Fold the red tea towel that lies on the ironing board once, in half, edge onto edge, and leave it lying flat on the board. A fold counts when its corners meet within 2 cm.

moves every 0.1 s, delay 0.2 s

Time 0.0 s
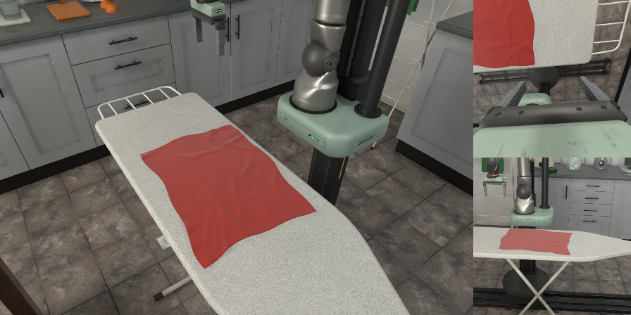C539 R476596491500600500441500581110e562515511

hold
B500505500
B500516500
B500531500
B500544500
B500552500
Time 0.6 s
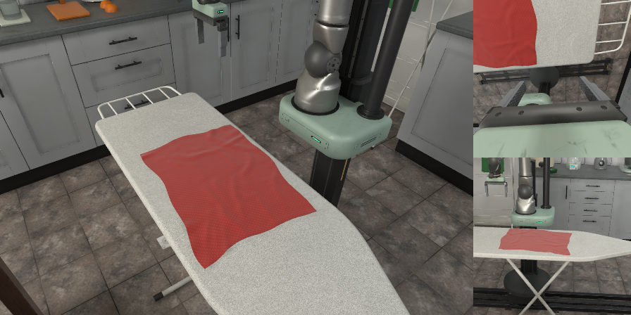C539 R479597487500600500441500581110e563515509

B500556500
B500555500
B500548499
B500537499
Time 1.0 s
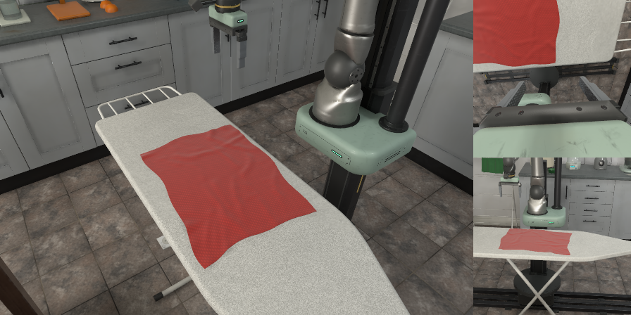C539 R493596468500600500441500581110e576515491

B500523500
hold
hold
hold
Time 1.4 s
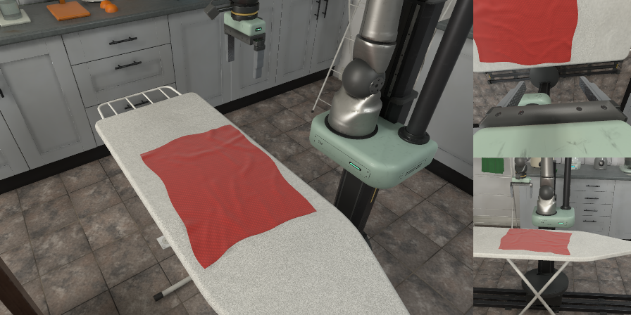C539 R502596456500600500441500581110e586515477

hold
hold
R500500499500501500460
R499502491500504500460
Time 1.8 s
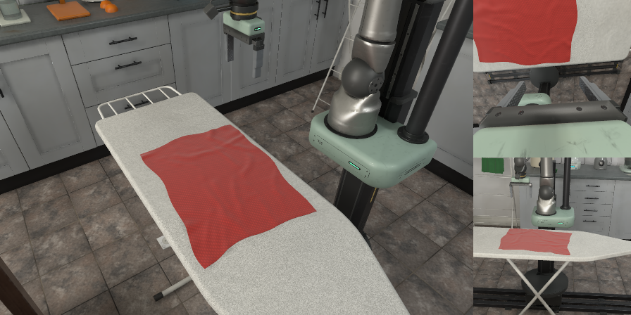C539 R501596457500600500441500581110e586515477

R497504481500507500460
R494507470500512500460
R492510461500516500460
R492511456500518500500
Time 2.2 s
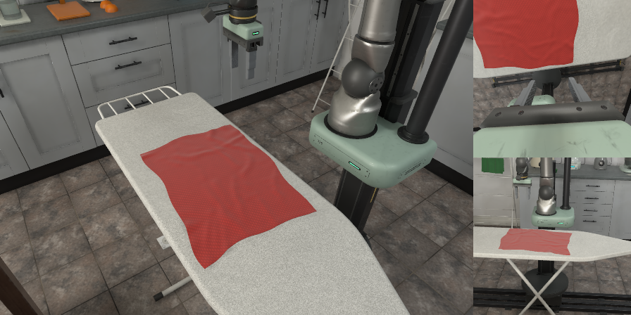C539 R500597453500600500446500584066e585515476

R492511455500519500500
R492511455499519500500
R492512455499518500500
R493512455500518500500
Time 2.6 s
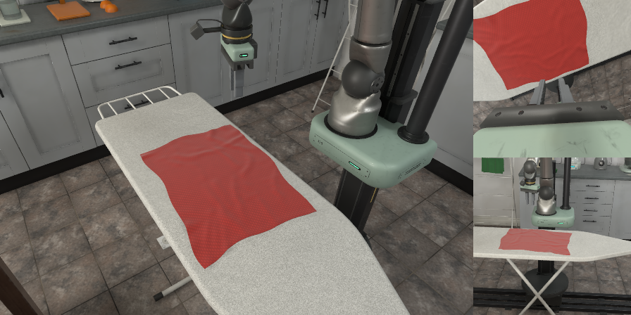C539 R497603432500600501474499597026e576516469

R492512455500519501500
R492513456499519501500
R492513456499519500500
R492513456500519500500
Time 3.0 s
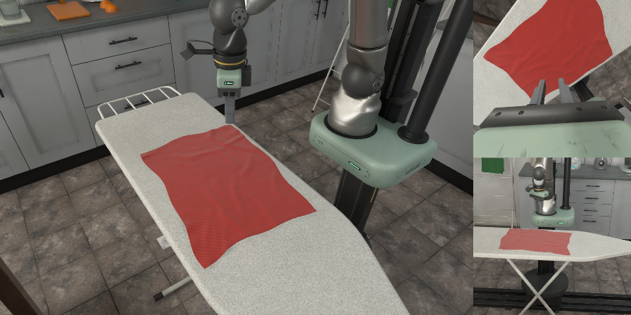C539 R494608412500600501503499600026e566519460

R492514456500518500500
R492515457499518500500
R492517457499519500500
R493517457500519501500
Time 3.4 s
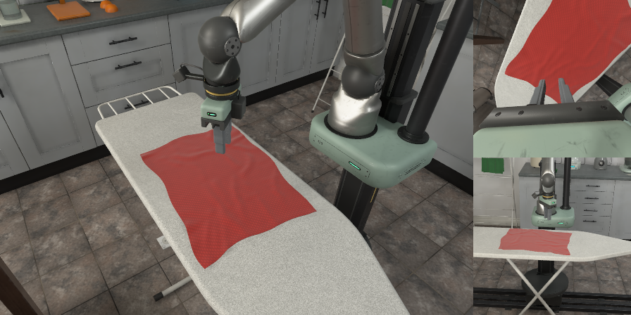C539 R491614392501600501531499595026e557524448

R493518457500518501500
R492520458499518500500
R492522459499519500500
R493524461500519501500
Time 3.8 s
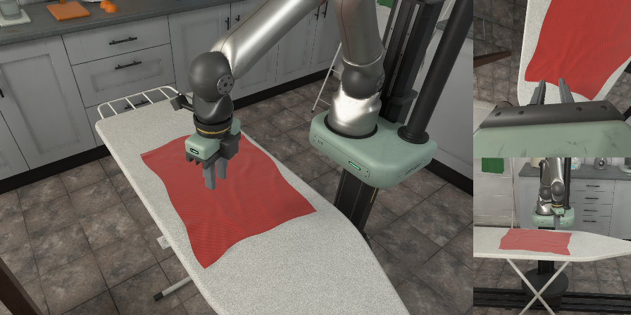C539 R488622372501600501557499582026e550533433

R494527463500518501500
R495529470499517500500
R496529478499515500500
R497523488499510501500
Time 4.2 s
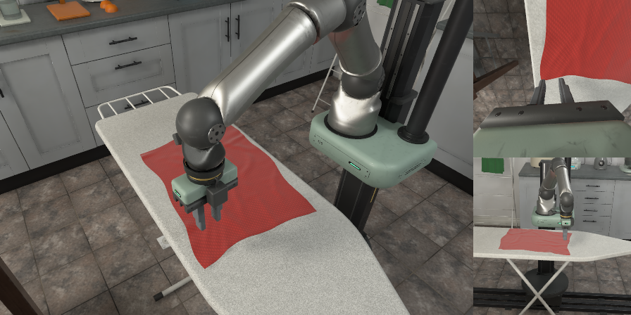C539 R485634355501600501578499562026e545546419

R499516495500505501500
R500507499
hold
hold
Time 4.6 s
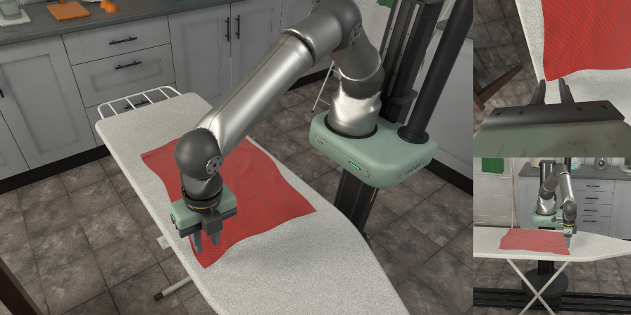C539 R484643351500600500586500551026e543553413

hold
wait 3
R499500501
hold
R500500500
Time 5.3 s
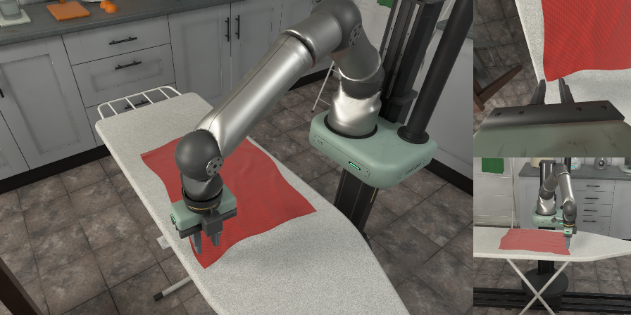C539 R484643351500600500586500551026e543554413

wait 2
R499511499500494500500
R499521499500488500500
R499522499500488500500
R500517500500491500500
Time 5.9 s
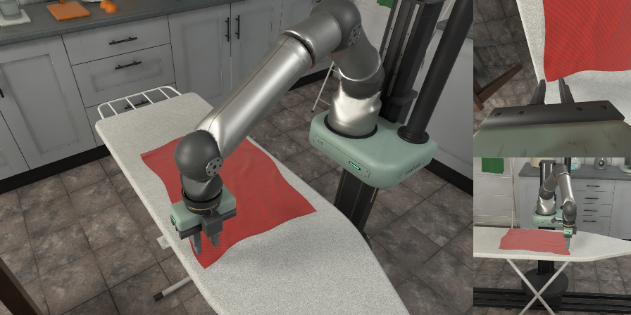C539 R484644351500600500584500555026e543554412

R500513500
R500509500
R500505500
hold
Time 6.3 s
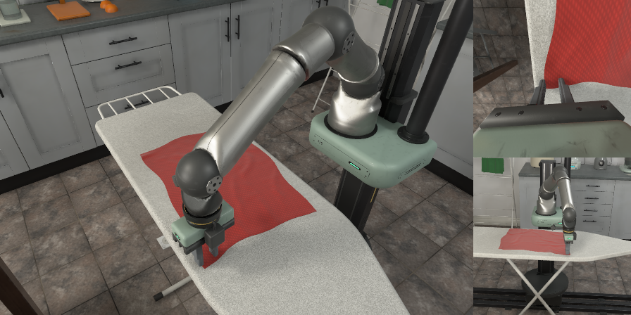C539 R484652351500600500576500565026e540557411

hold
R501501501500500500493
R502500502500500500490
R503500502500500500490
R503501502500500500492
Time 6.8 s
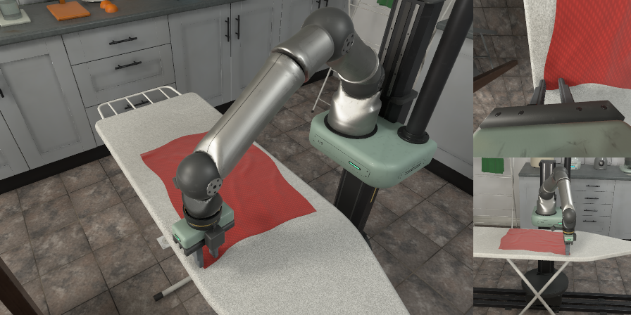C539 R484653351500600500576500565026e540558411

R503500502
R503500502500500500495
R503501502
R503501502
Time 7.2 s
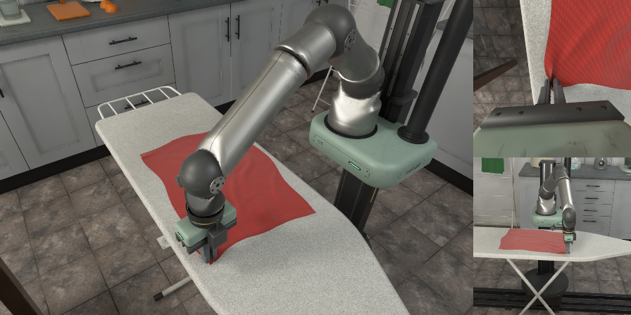C539 R485653352500600500576500565006e541556412

hold
hold
hold
R502493503498498501500
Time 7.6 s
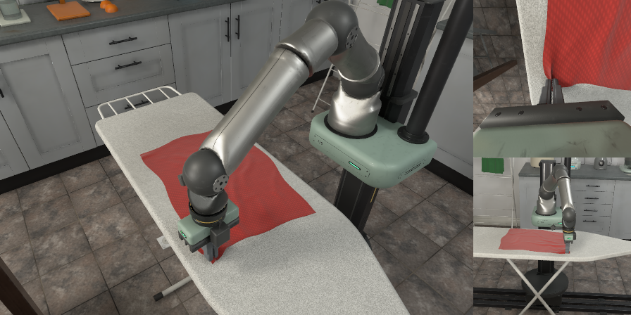C539 R486653352500600500576500565002e542555412

R504484507497496502500
R507474514495494503500
R511469519493493504500
R516469524492492505500
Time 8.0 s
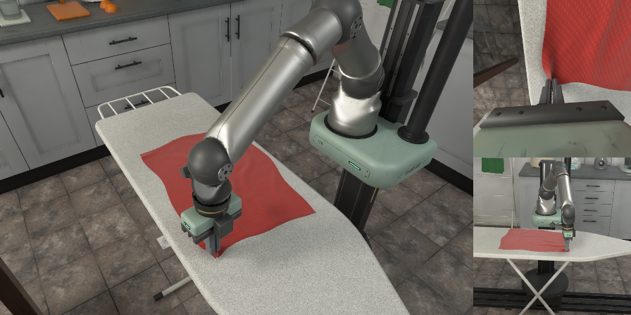C539 R487649355498600496573504569002e543551415

R519473527493491506500
R521480530493491505500
R523485533493492505500
R525491534492492505500
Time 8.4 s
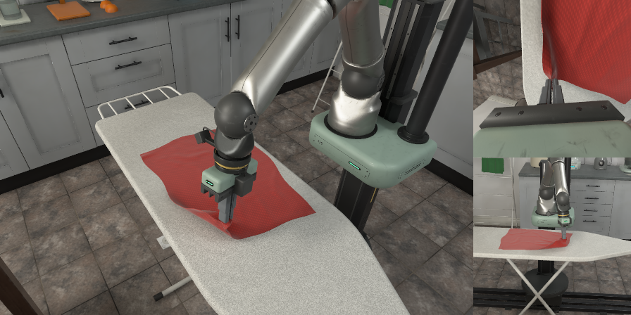C539 R495636366491598484562519576002e552534430

R526497534492491505500
R526504533493491505500
R525511531493491505500
R522516526493492505500
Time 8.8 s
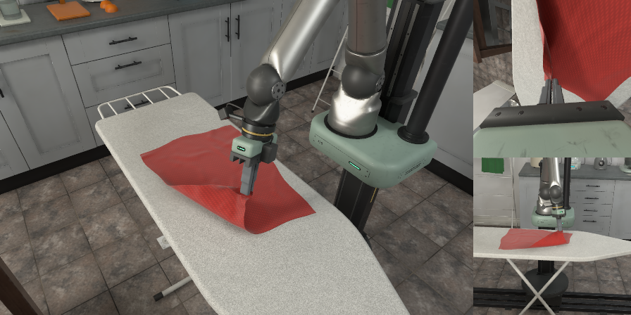C539 R505633381486594470550533580002e562522448

R518519522494493504500
R514519517495494503500
R509516511496495503500
R506514507498496502500
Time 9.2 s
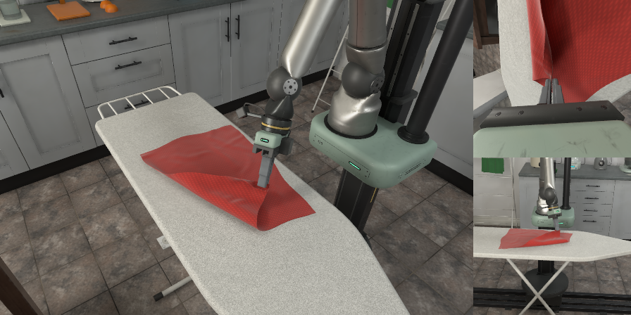C539 R515640392484590459538544581002e565519459

R505513505498497501500
R505514505498497501500
R505512506498497502500
R504511504497497502500e457520537
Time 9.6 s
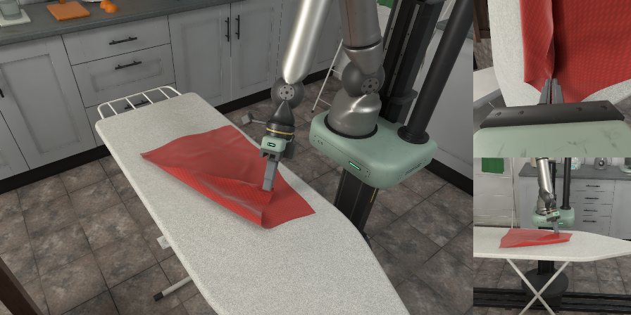C539 R517647396483587454532548581002e556521466

R502508502497498502500e463520533
R500503500498499501500e481512518
Re495503505
hold
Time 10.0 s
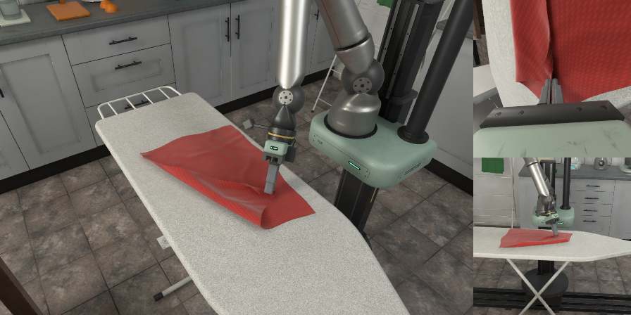C539 R519651397483585451528552580002e539528479

hold
hold
hold
R499498497500500500514
R498495495500500500524
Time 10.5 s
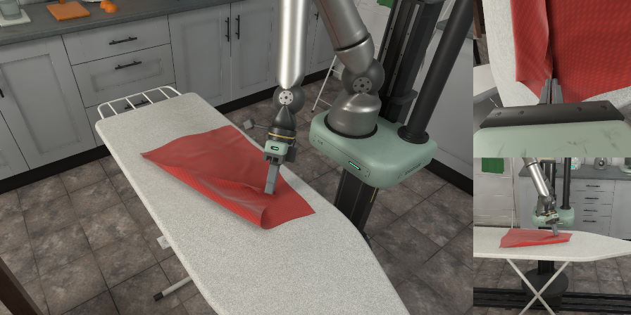C539 R519651397483585450528552580002e537529481

R499490500502502499500
R498485507503503498500
R494482508502504498500
R487483510502504498500
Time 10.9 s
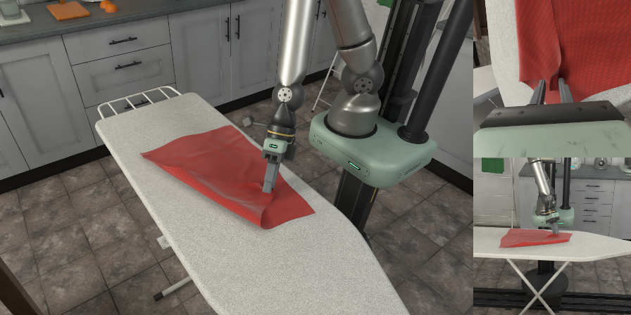C539 R518648397483586453530550581026e544525476

R486485511502504498500
R486486512503505498500
R476487516504506497500
R464487520505508495500
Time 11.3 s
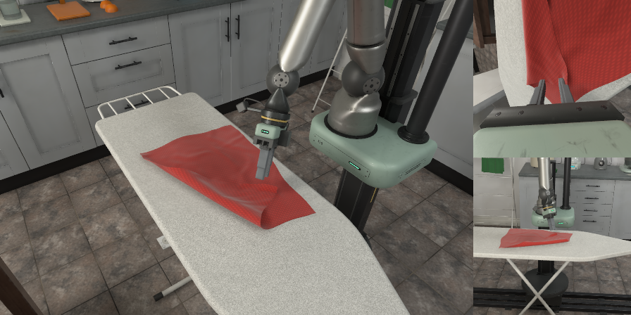C539 R513640401483588456537547580026e564518466

R457489523506510495500
R455492523507510495500
R455495521506509495500
R454496521506509495500
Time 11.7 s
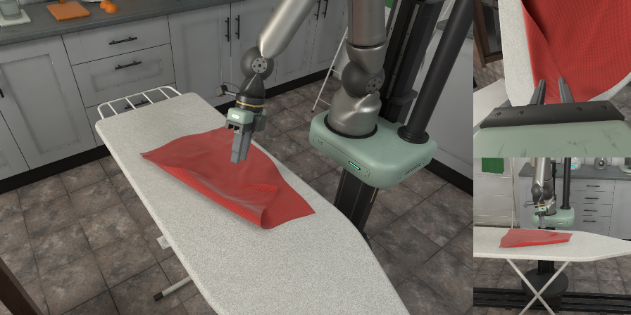C539 R499635409484592464548539579026e564518465

R455497521506509495500
R454499520506509496500
R454500520506510496500
R455501520506510495500
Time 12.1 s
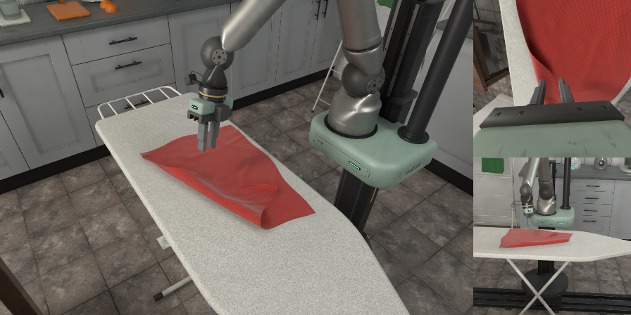C539 R479633418487596475561527574026e553522461

R455503521506509495500e466521495
R454504521506509496500
R454505521506509496500
R455507520506509496500
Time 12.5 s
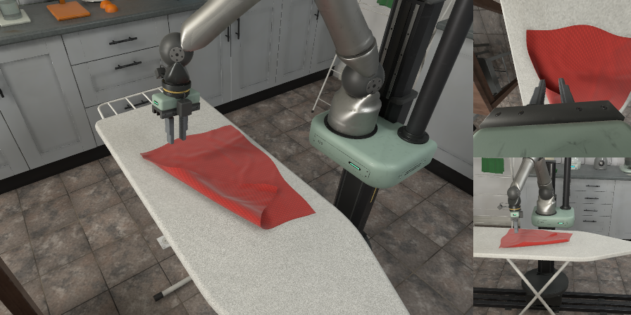C539 R458634427492599486573515566026e538530458

R459510520505509496500
R465512518505508496500
R476513512504505498500
R487513506502503499500
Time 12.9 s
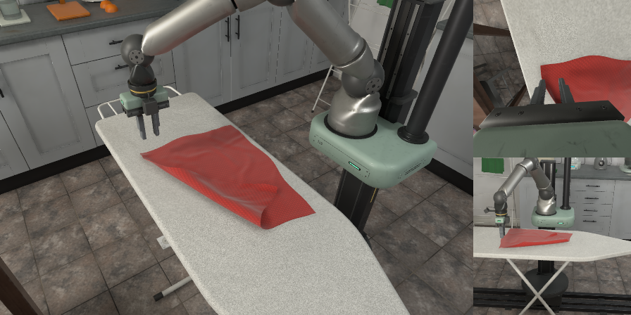C539 R437637437498600497583503555026e522544455

R495507502
hold
R500500500
hold
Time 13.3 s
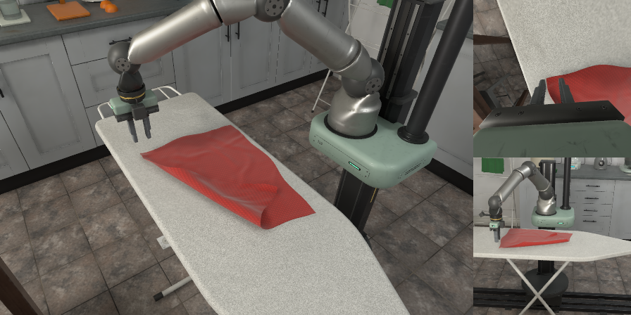C539 R431642439500600500586500552026e515552453

R500501499
R504508493500501500500
R508518486
R507524488500501500500
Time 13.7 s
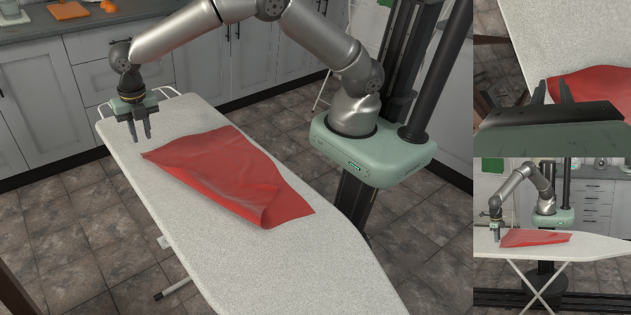C539 R431642439500600500586500551026e515552453

R504523494
R501517499
R500509500500500500494
R501503501
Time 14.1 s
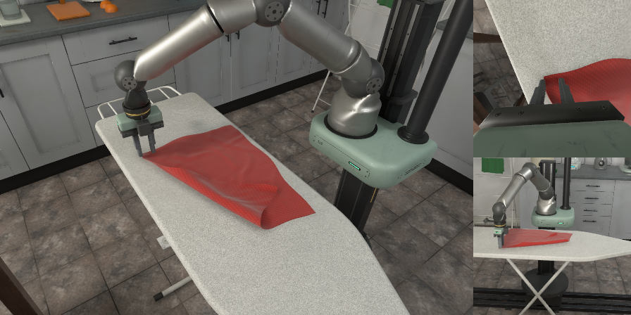C539 R434652435500600500586500550026e514554450

R502501501500500500493
R503501502
R503501502500500500495
R504501502
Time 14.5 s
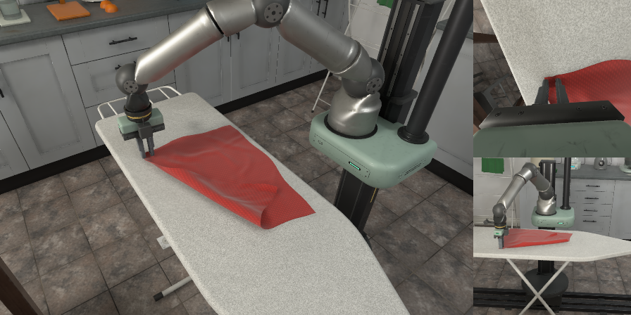C539 R435653435500600500586500550014e514555450

R504501502500500500495
R503501502
R503501502
hold
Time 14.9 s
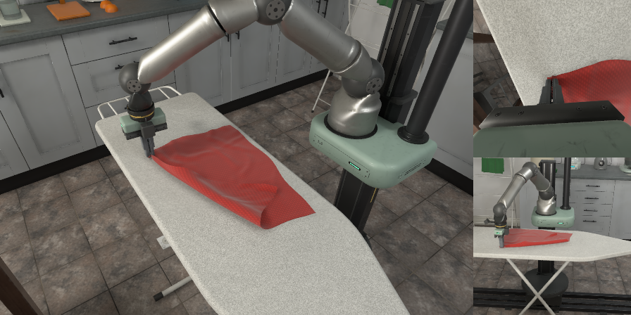C539 R436653436500600500586500550002e515553451

R501501501
hold
hold
R502493502499500501500
R505483503498500503500
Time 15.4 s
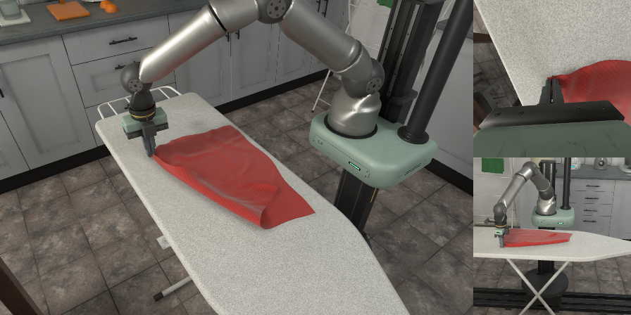C539 R437653436500600500586500550002e516552451

R509472506497500506500
R514466509496500508500
R520465513495500508500
R525467515495500508500
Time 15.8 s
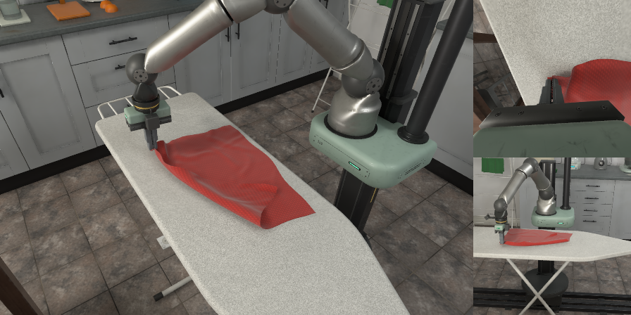C539 R439647438495600497586506550002e521546453

R529473518496500508500
R532479521496500508500
R534486522495500508500
R536491523495500508500
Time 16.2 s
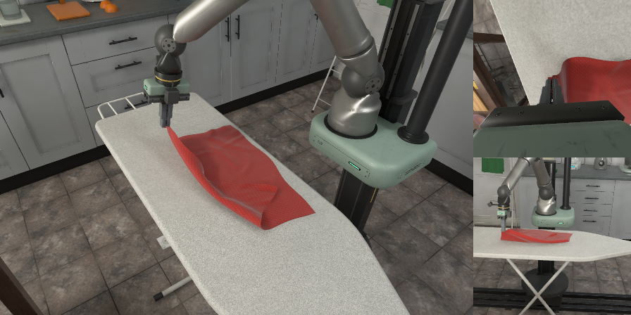C539 R449632444482598490584521549002e538530462

R537498524495500508500
R536504524495500508500
R535512522495500508500
R532518520496500508500
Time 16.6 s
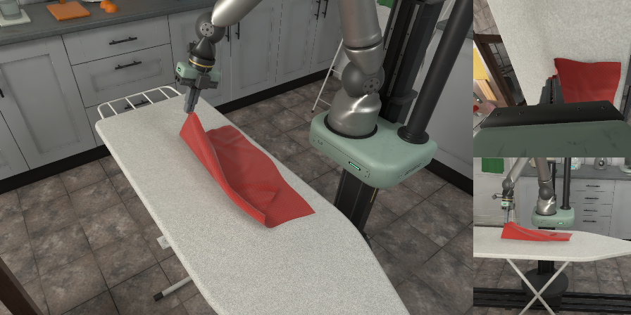C539 R463628453471594483581534547002e556520471

R525520516496499507500
R519521512497499506500
R516522510497500505500e494502515
R513522508497500505500
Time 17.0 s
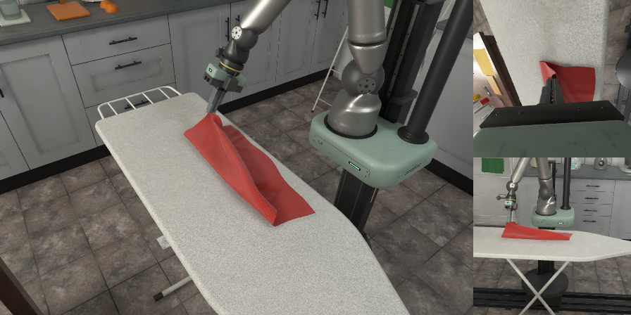C539 R479635464458587475575549544002e565518477

R510523507497500505500
R508523505497499505500
R505518504498499504500
R502512502499500503500
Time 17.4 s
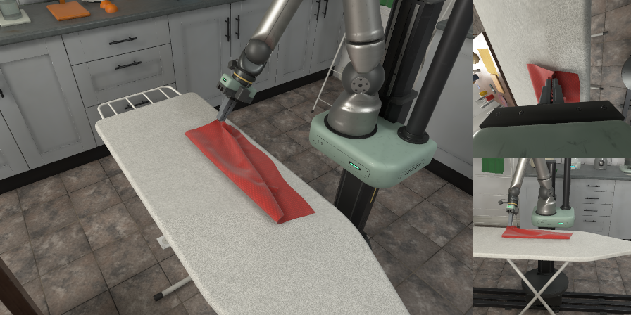C539 R484644468453583472572555542002e560519483

R500506501
hold
hold
R498497498500500501512
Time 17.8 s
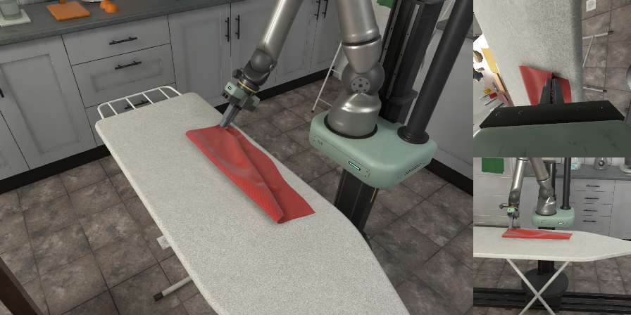C539 R486651469448580469569560540002e554522486

R496495497500500500500
R499495498502500495500
R503496501505500491500
R503495502506500490500
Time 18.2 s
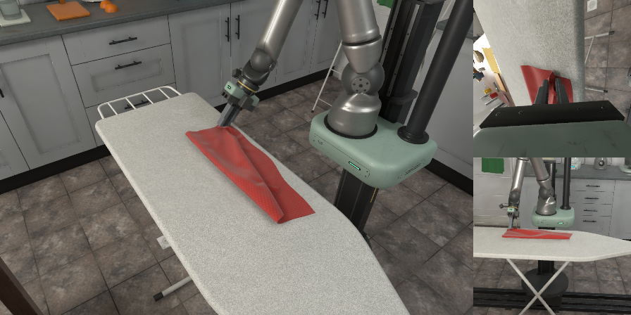C539 R486650469448580469569561540014e555521485

R502495502505500491500
R502496502505500492500
R502496501505500492500
R503495501505500490500
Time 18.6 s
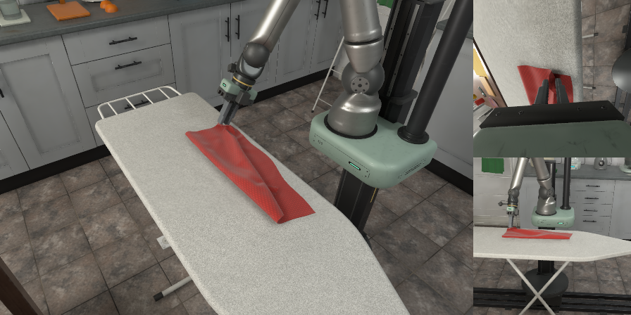C539 R486648469460588475576547545014e559520484

R503494502507500488500
R502494502508500487500
R501494501507501488500
R500496501505501491500
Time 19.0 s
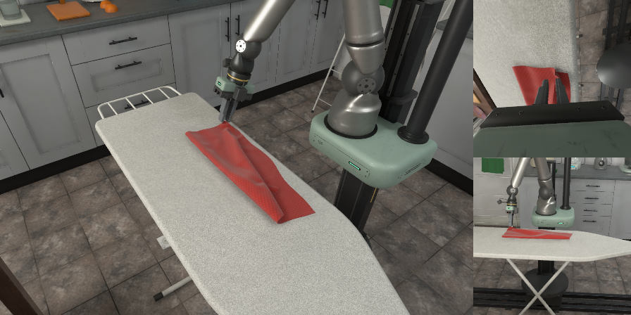C539 R488645470473595484582531549014e560519476

R498498500503500494494
R494501497504500494500
R489504493505500492500
R489514493506500489500
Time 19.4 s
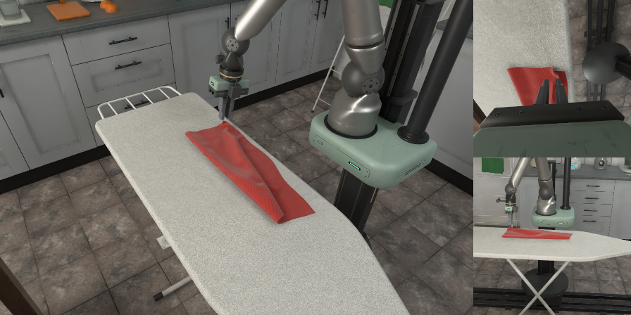C539 R487643470487599492585516550005e557520472

R493524496507500487500
R497522498505500491500
R500514500502500497512
R503506502
